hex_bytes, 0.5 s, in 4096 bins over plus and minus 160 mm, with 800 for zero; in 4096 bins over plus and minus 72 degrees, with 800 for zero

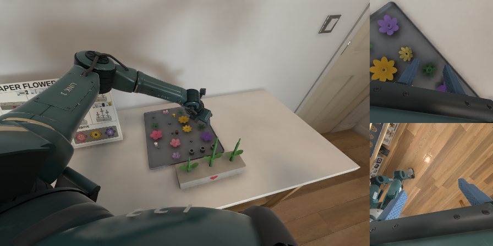R 575 209 -139, 0 100 0, 90 0 -44, 110. L 88 485 518, 31 87 38, 78 0 -63, 52. Base. Head 26 44. Camera 1357, 0 70 72, 100 0 0

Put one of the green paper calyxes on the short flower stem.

8008008008008008000007AD7F889C7FF80A800868800800800800800
